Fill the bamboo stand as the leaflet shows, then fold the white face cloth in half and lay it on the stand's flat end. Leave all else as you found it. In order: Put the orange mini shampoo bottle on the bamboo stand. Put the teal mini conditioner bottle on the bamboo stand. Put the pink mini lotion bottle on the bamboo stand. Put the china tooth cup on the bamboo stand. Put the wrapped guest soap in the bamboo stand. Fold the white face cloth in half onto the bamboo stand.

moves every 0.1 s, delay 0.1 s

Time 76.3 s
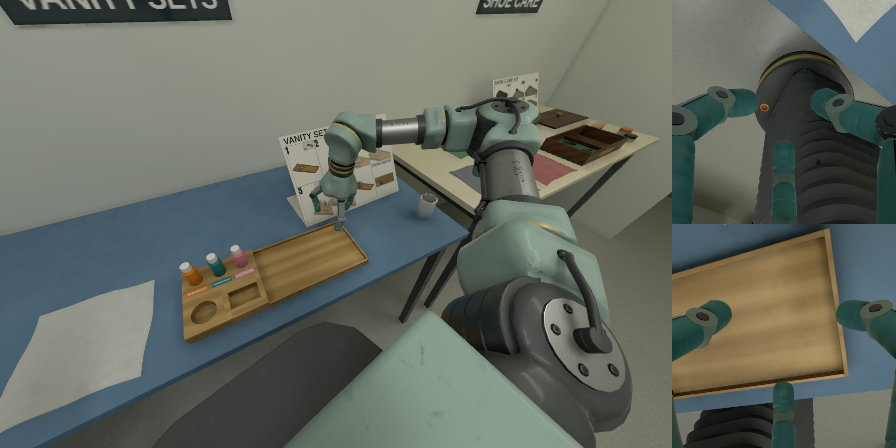C544 R501605371489599507595513472081t500452646i542524647m458524646e574538351 L389587250500600500492500600043t500530647i525485647m474485647e367537184

R567500526501501496500e539504480
R567500525501501496500
R567500525501501496500
R567500525
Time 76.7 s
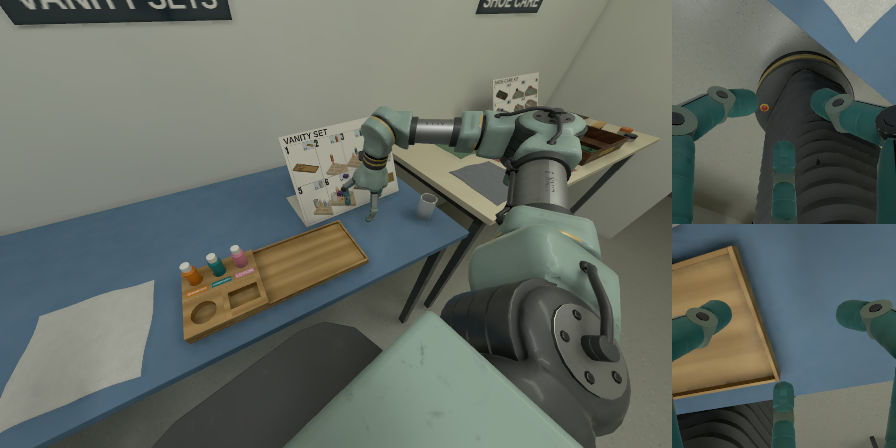C544 R523606381493599508595509471081t500452646i542524647m458524646e588540344 L389587250500600500492500600043t500530647i525485647m474485647e367537184

R567500526501501497500
R567501526501501496500
R567500526501501496500
R567500525501501496500
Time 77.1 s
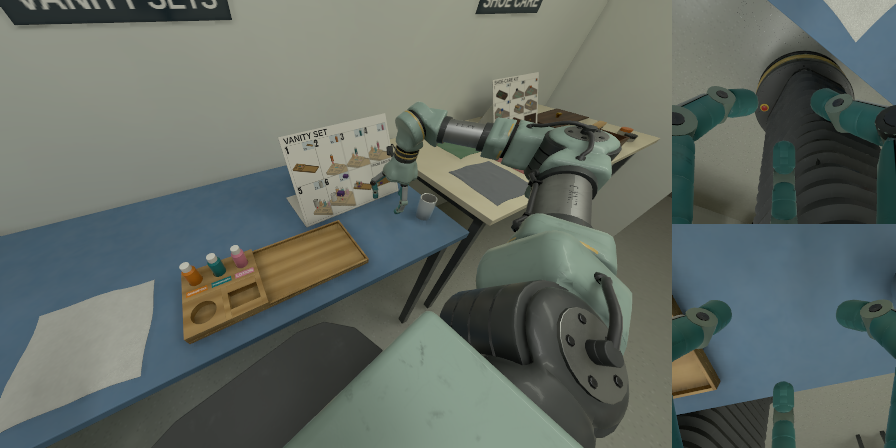C544 R546606390496600509595506470081t500452646i542524647m458524646e599544337 L389587250500600500492500600043t500530647i525485647m474485647e367537184

R566500525501501496500
R564500524501500496500
R559500523501500496500
R548499518
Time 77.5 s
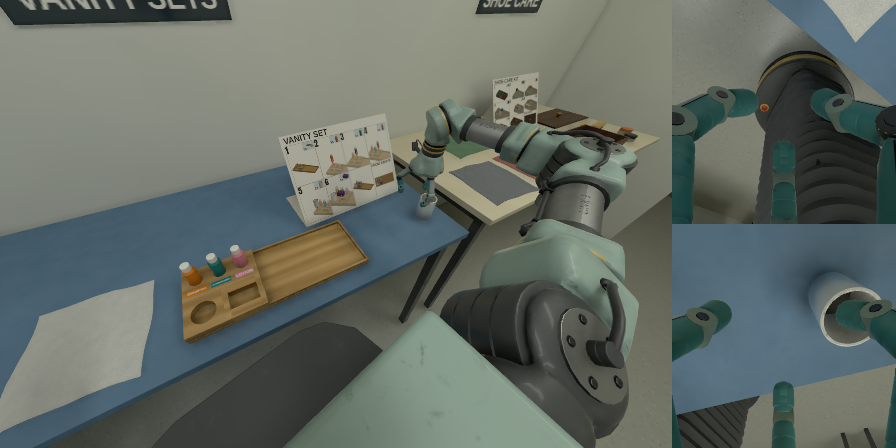C544 R568607399500600510595503470081t500452646i542524647m458524646e603547333 L389587250500600500492500600043t500530647i525485647m474485647e367537184

R535499512
R520498506
R509498502
hold
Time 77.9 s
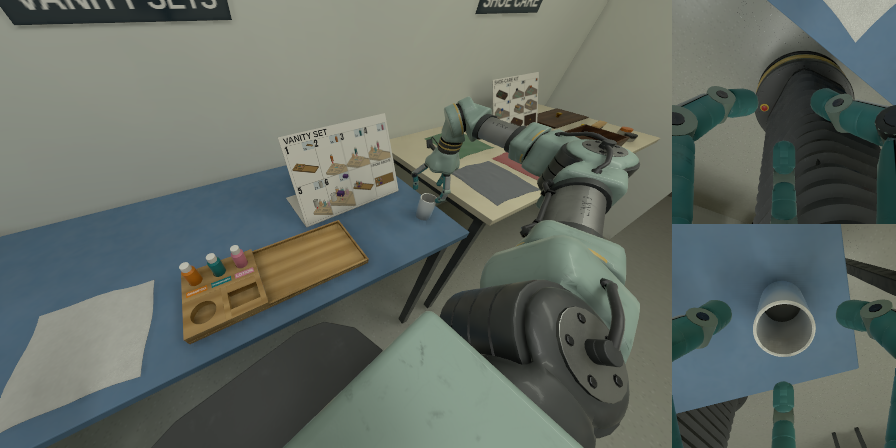C544 R579607404502599510595501470081t500452646i542524647m458524646e604547332 L389587250500600500492500600043t500530647i525485647m474485647e366537184

hold
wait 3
R499498498
R498498497
hold
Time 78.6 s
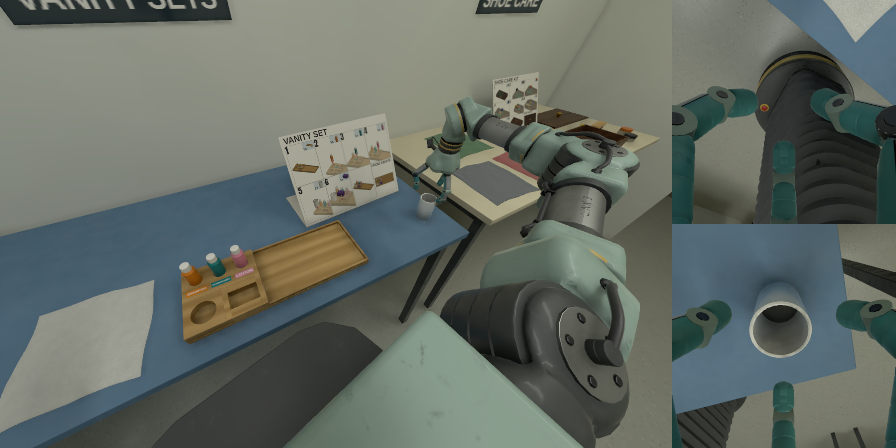C544 R579607404502599510595501469081t500452646i542524647m458524646e604547332 L389587250500600500492500600043t500530647i525485647m474485647e367537184

hold
hold
Rt500501500i499499500m501500500
R500503498500501499500t500505500i496497500m505498500
R500510497
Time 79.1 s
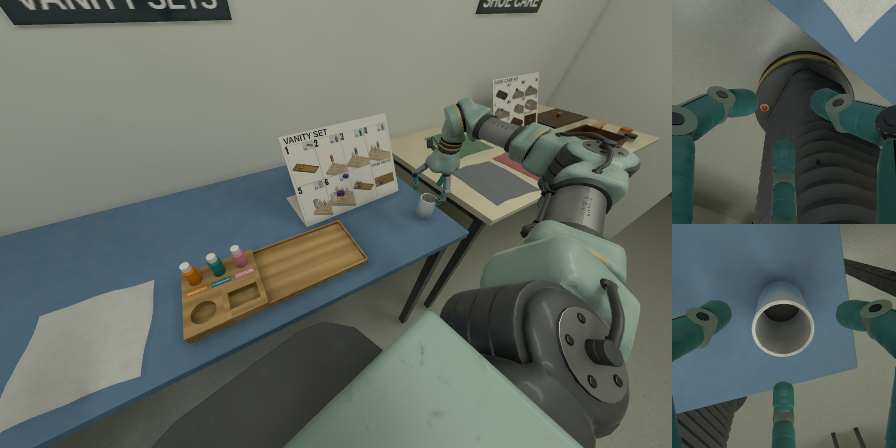C544 R579607404502599510595501469081t500452646i542524647m458524646e604547332 L389587250500600500492500600043t500530647i525485647m474485647e367537184

R501522496t500505500i496498500m504498500
R501530496t500505500i496498500m504498500
R501530497t500505500i496498500m504497500
R501523498t500504500i496498500
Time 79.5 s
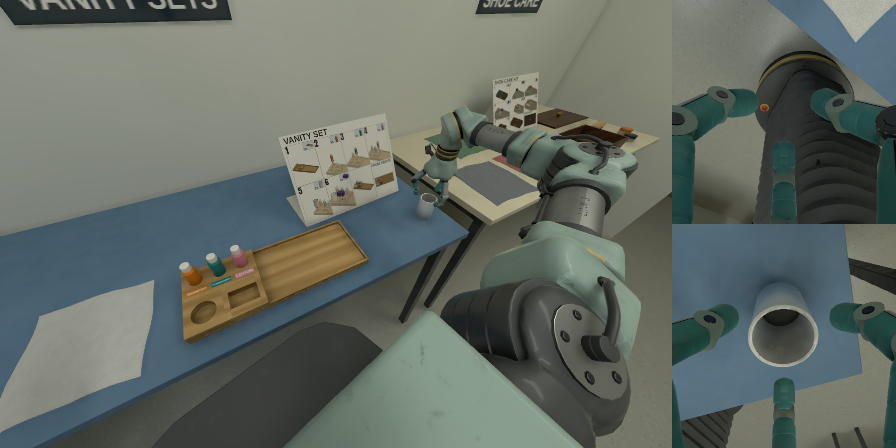C544 R579613403503599510595500469070t500457646i538522647m463522646e604548332 L389587250500600500492500600043t500530647i525485647m474485647e367537184

R500512498t500504500i496498500m504498500
R500505498t500504500i496498500m504498500
Rt500504500i496497500m504498500
Rt500504500i496497500m504498500
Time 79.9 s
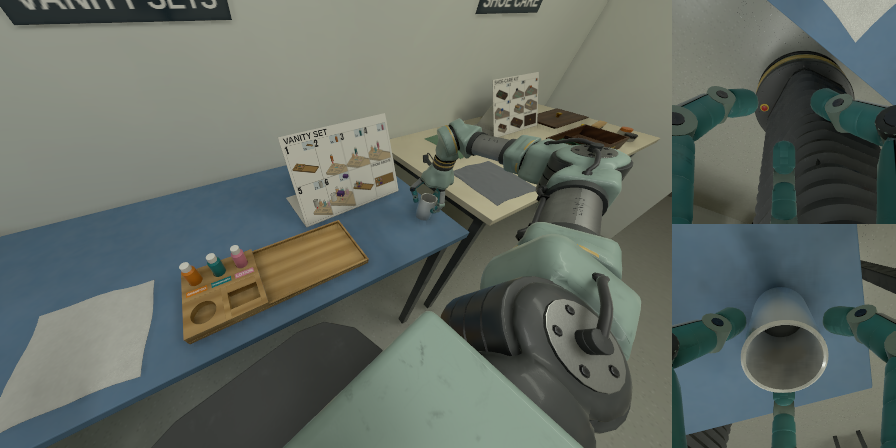C544 R579620403503599510595500469060t500463646i533519647m467519646e604549332 L389587250500600500492500600043t500530647i525485647m474485647e367537184

Rt500504500i496497500m504498500
Rt500499500i496498500m504498500
Rt500499500i499500500m504498500
Rt500503499i496498499m503498499
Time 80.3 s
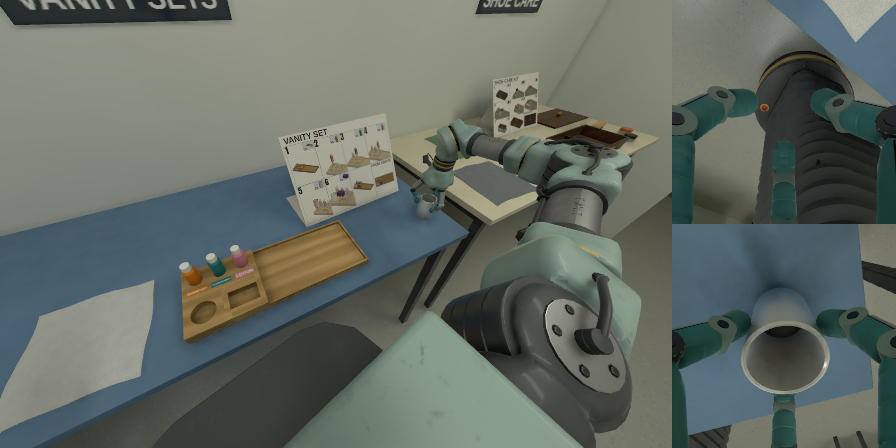C544 R579620403503599510595500469053t500464646i530517647m471517647e604549332 L389587250500600500492500600043t500530647i525485647m474485647e367537184

Rt500510498i488494496m510494497
Rt500516496i481489493m517490493
Rt500516495i480489492m519489492
Rm519489492
R500494499m519490492
